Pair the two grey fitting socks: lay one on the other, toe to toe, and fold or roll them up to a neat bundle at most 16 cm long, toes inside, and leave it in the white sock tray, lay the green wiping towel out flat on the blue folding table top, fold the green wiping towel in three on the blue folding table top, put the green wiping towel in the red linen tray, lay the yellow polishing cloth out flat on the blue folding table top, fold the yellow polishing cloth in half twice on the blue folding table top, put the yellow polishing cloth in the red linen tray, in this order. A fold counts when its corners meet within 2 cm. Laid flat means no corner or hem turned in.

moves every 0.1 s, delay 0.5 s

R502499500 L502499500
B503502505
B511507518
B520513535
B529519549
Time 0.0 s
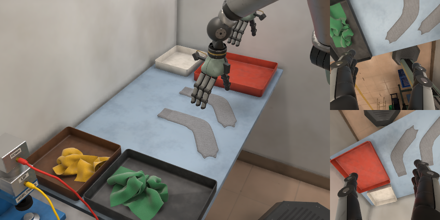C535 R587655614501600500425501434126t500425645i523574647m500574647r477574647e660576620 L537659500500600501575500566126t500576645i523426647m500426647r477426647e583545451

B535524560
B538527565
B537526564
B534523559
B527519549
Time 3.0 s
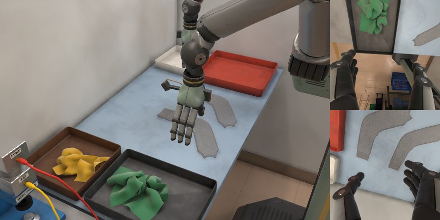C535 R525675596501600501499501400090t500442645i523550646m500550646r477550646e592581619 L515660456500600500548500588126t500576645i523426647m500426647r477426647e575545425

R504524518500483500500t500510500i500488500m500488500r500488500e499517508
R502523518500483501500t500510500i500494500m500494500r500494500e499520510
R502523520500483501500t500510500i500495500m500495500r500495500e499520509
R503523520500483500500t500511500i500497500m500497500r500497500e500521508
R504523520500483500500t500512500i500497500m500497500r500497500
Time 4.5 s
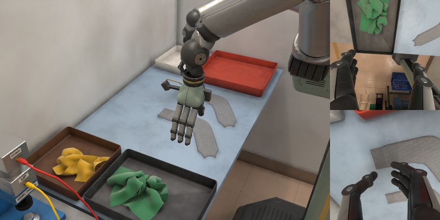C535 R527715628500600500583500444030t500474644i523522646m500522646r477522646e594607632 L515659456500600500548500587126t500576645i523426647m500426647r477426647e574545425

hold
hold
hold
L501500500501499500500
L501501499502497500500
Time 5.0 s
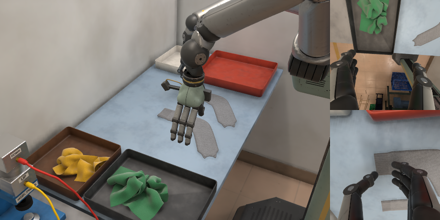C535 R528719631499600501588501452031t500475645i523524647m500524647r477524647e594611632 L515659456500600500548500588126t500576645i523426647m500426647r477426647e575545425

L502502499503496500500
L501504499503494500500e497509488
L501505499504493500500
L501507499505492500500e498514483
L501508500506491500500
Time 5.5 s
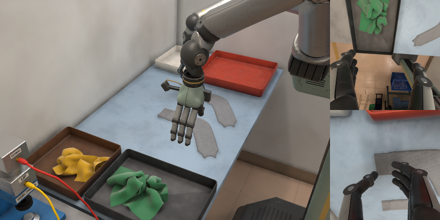C535 R528719631499600500588501452031t500475645i523524647m500524647r477524647e594611632 L515660456500600502547498588126t500576645i523426647m500426647r477426647e575546424

L502510501507490499500e498520479
L502512503508489498500e497524477
L502514505508489498500e496527477
L503515508509489497500e495529478
L504517511509488496500e494532478
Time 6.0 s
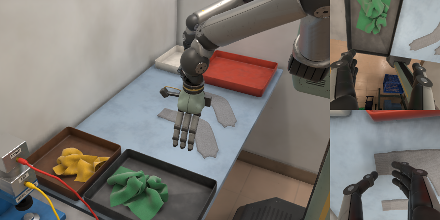C535 R528719631499600500588501452031t500475645i523524647m500524647r477524647e594611632 L515664455500599511534490593126t500576645i523426647m500426647r477426647e575552416

R502500500 L504519514509488495500e492536479
L504521518510488494500e490540481
L504521522510488493500e488542483
L506522528510489492500e486545486
L507522533510491491500e483548490
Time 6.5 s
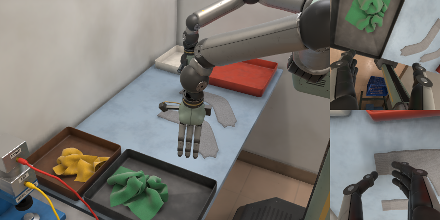C535 R528719631499600500588501452031t500475645i523524647m500524647r477524647e594611632 L516672459501596527512473596126t500576645i523426647m500426647r477426647e574567403

L508521538510492490500e481549494
L509519542509492490500e479548499
L511518546508494489500
L514516550507496489500
L516514553506497489500
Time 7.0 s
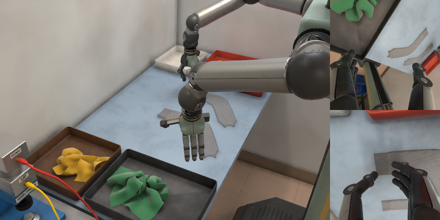C535 R528719631499600501588501452031t500475645i523524647m500524647r477524647e594611632 L518685472508589545487456589126t500576645i523426647m500426647r477426647e567590395

L518511556505498489500e469544521
L520508557503500489500
L523504560502502490500e463534536
L527504558500504490500e464528540
L527500555499505492500e465521543
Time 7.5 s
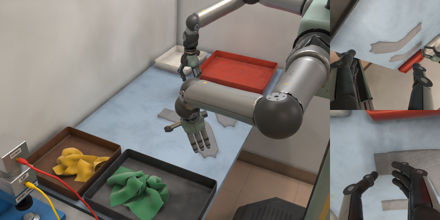C535 R528719631499600501588501452031t500475645i523524647m500524647r477524647e594611632 L524694498520578559468449580126t500576645i523426647m500426647r477426647e554615398

L530500552497505494500e467517546
L531498548495505495500e469511549
L533497545494506496500e470506553
L532498539493507499500e474500554
L532499535493507501500e477495555
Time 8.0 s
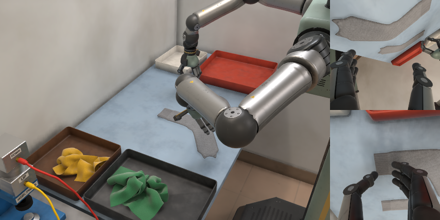C535 R528720631499600501588501452031t500475645i523524647m500524647r477524647e594611632 L539698532539572558463455581126t500576645i523426647m500426647r477426647e536632417

L530500530492507502500e480490555
L528501525491506503500e484486555
L525501521490506505500e488482554
L522503516490505507500e492480552
L519504513491505509500e495479550
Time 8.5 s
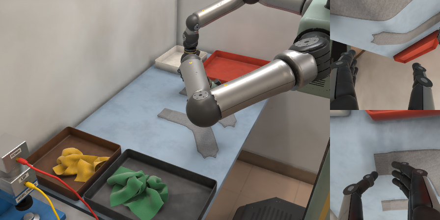C535 R528719631499600500588501452031t500475645i523524647m500524647r477524647e594610632 L554697552547576545470465589126t500576645i523426647m500426647r477426647e522634446

L515504510492504509500e498477547
L511505507491503510500e502476544
L508504505492503511500e504475542
L505505503493503511500e506477538
L502505501493502511500e508480534
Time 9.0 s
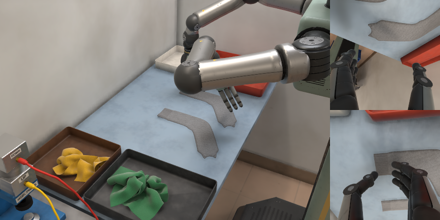C535 R528719631499600500588501452031t500475645i523524647m500524647r477524647e594610632 L567699562542587526483480596126t500576645i523426647m500426647r477426647e516624474

L500503501494501511500e510478532
L499504500495501510500e510481527
L497501501496501510500
L496502499496501509500e510485522
L495502499497500508500
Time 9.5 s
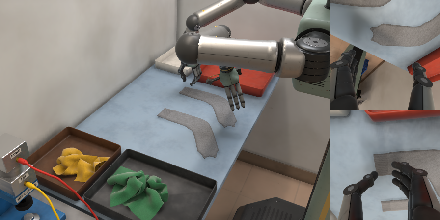C535 R528719631499600500588501452031t500475645i523524647m500524647r477524647e594610632 L570702565525596511491491599126t500576645i523426647m500426647r477426647e519611496

L495501499498500507500e510488516
L496501499498500506500
L497499499498500505500
L498499499499500504500e505494507
hold
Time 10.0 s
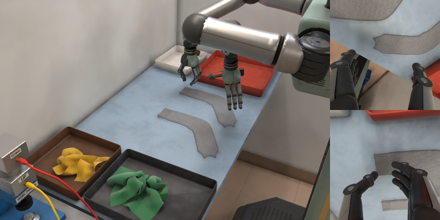C535 R528719631499600500588501452031t500475645i523524647m500524647r477524647e594610632 L567704565508600503493498600126t500576645i523426647m500426647r477426647e524603508

L500500499500500501500
hold
hold
hold
hold
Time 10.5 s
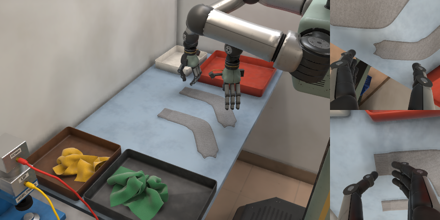C535 R528719631499600500588501452031t500475645i523524647m500524647r477524647e594611632 L566704565500600500493500600126t500576645i523426647m500426647r477426647e528599513

L501499498
L502498498
L501498498
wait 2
R500500499 L501503499t500499500i500501500m500501500r500501500
R500502499 L502507500t500495500i500505500m500505500r500505500
R501504499 L501510499t500492500i500508500m500508500r500508500
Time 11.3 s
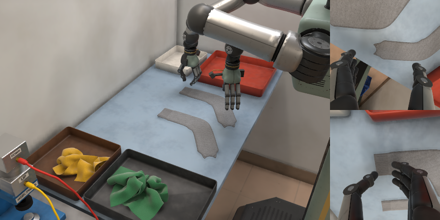C535 R528719631499600500588501452031t500475645i523524647m500524647r477524647e594611632 L566704565499600500493500600126t500576645i523426647m500426647r477426647e528598513

R501504499 L501513499t500490500i500510500m500510500r500510500
R500505498 L501514499t500490500i500510500m500510500r500510500
R500505498 L501514500t500491500i500511500m500511500r500511500
R501505498 L501514499t500493500i500511500m500511500r500511500
R501505498 L502514499t500494500i500511500m500511500r500511500
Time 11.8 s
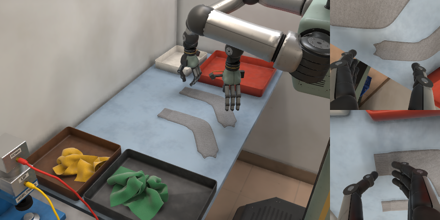C535 R528721631499600500588501452031t500475645i523524647m500524647r477524647e594611632 L566707565499600500493500600123t500571645i523431647m500431647r477431647e528600514

R501506498 L502514499t500494500i500511500m500511500r500511500
R501505499 L501514499t500493500i500511500m500511500r500511500
R501505499 L501514499t500492499i500511500m500511500r500511500
R500505499 L501514499t500491499i500512500m500512500r500512500
R500506498 L501515499t500490500i500512500m500512500r500512500
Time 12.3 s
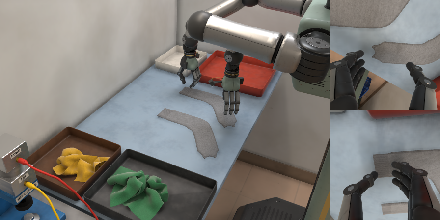C535 R527724631499600500588501452031t500475645i523524647m500524647r477524647e593614631 L566715565499600500493500600095t500559646i523447647m500447647r477447647e528606516

R501506498 L501515499t500490500i500512500m500512500r500512500
R501505498 L501515500t500490500i500512500m500512500r500512500
R500504499501500500500 L501514500t500490500i500505500m500505500r500505500
R500503499 L502510499t500490500i500506500m500506500r500506500
R500503499 L501506499t500489500
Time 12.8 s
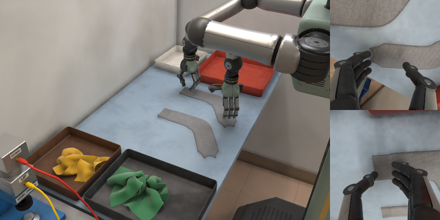C535 R527727631499600500588501452031t500475645i523524647m500524647r477524647e592616630 L566723565499600500493500600068t500549645i523464647m500464647r477464647e529612517

L501503499500501500500t500488500
Lt500496499i500503499m500503499r500503499
Lt500486496i500508498m500508498r500508498
Lt500498500i500500499m500500499r500500499
L500499499t500497500i500499500m500499500r500499500
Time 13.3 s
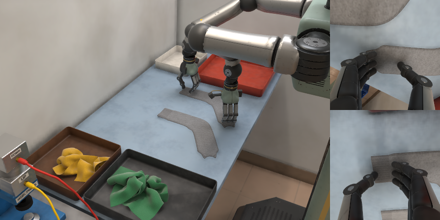C535 R527730631500600501588501452031t500475645i523524647m500524647r477524647e592618629 L567730565499600500493500600043t500536645i523475647m500475647r477475647e529617518

Li500496501m500496501r500496501
R502498498
L500499499
hold
hold
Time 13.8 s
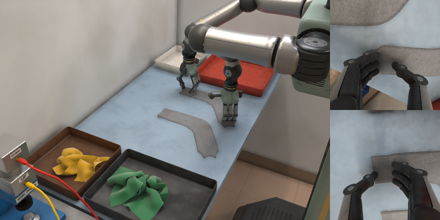C535 R527730631499600501588501452031t500475645i523524647m500524647r477524647e591618629 L567730565499600500494500600030t500526644i523478646m500478646r477478646e529617518

hold
R501500498 L500500499
R501501498 L500501499
R501502499 L501502499
R501502499 L501503499
R501502499
R501502499 L500502499
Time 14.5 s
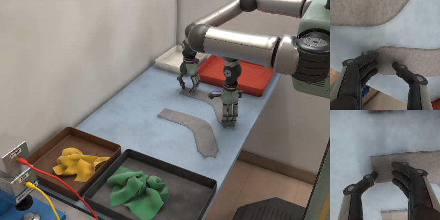C535 R527730630500600501588501452031t500475645i523524647m500524647r477524647e592618629 L566730565499600500494500600032t500526644i523476647m500476647r477476647e529617518

R501502499 L500502499
R501502499 L501502499
R501502499 L501502499
R501502499
R501503499 L500501499
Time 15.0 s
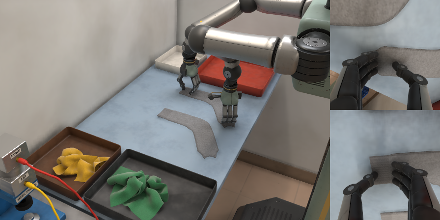C535 R527732630500600501588501452031t500475645i523524647m500524647r477524647e591620629 L566732565499600500494500600032t500526644i523476647m500476647r477476647e530618518

hold
hold
Rt500499500i500501500m500501500
hold
Lt500499500r500499500
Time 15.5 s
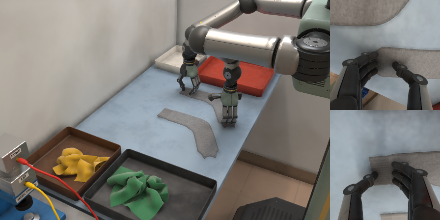C535 R527733630499600501588501452031t500475645i523524647m500524647r477524646e591620628 L566733565499600500494500600032t500526644i523477646m500477646r477476646e530619519

Lt500499501i500499500m500499500
Rt500501500i500499500m500499500r500499500 Li500501500m500501500r500501500
R501502499t500504500i500496500m500496500r500496500 Lt500496500i500504500m500504500r500504500
Lt500495500
Rt500504500i500496500m500496500r500496500 L500502499t500495500i500504500m500504500r500504500
Rt500504500i500496500m500496500r500496500 Lt500495500i500504500m500504500r500504500
Rt500504500i500496500m500496500r500496500 Lt500495500i500504500m500504500r500504500
Ri500496500m500496500r500496500 Lt500495500i500504500r500504500
Rt500504500i500496500m500496500r500496500 Lt500495500i500504500m500504500r500504500
Ri500496501m500496501r500496501 Lt500495500i500504501r500504501
Rt500503501i500496501m500496501r500496501 Lt500495500i500504501m500503501r500504501
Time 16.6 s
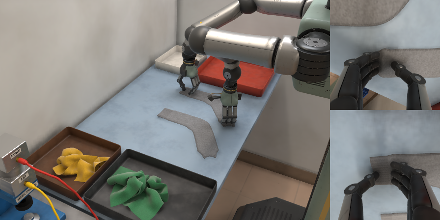C535 R527733630499600501588501452024t500478644i523520646m500520646r477520646e591620628 L566733565499600500494500600024t500522645i523480646m500480646r477480646e530619519

Rt500503500i500495500m500496500r500496500 Lt500495500i500504500m500503501r500504500
Rt500504501i500494500m500495500r500495500 L501502499t500495500i500505500m500504501r500505500
R501503500t500504500i500494500m500495500r500495500 Lt500495500i500505500m500505500r500505500
Rt500504500i500495500m500495500r500495500 Lt500495500i500505500m500505500r500505500
Rt500505500i500494500m500495500r500495500 Lt500495500i500505500m500505500r500505500
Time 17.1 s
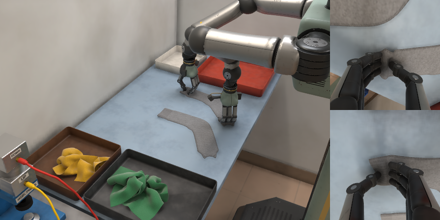C535 R527733630499600501588501452014t500483644i523515647m500515647r477515647e591620628 L566733565499600500494500600013t500516645i523486646m500486646r477486646e530619519

Ri500494500m500495500r500495500 Lt500494500i500505500m500505500r500505500
Rt500504500i500494500m500495500r500495500 Lt500499499i500505500m500505500r500505500
Rt500505500i500494500m500494500r500495500 Li500505500m500501500r500505500
Rt500500499m500498499r500494499 Lt500491496i500503499m500505498r500503499
Rt500509496i500495497m500494497r500495498 Lt500478489i500508495m500511495r500508495
